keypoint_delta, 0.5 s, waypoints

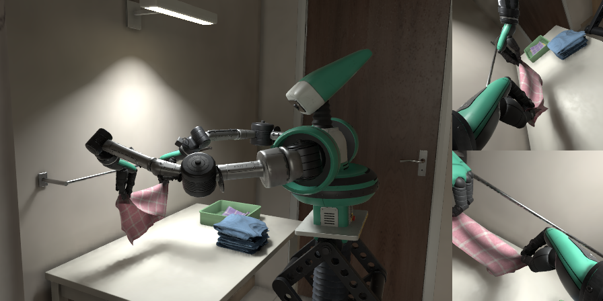R -227 346 1456, -21 98 -6, -87 -16 47, 0, tips 16 41 124, 22 51 126, 7 50 126, -12 47 122, -28 49 109. L -318 348 1282, -1 100 8, -41 7 -91, 0, tips 15 -30 124, 21 -44 123, 4 -46 125, -13 -47 122, -27 -49 109. Base. Camera 1414, 0 15 99, 100 -1 0

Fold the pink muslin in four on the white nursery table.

R514513492497500502497500502t504538478i497478488m498488494r500500500l500501500 L513512492499500502499499502t502488497i500505498m500503498r500499500l500499500 B500500500
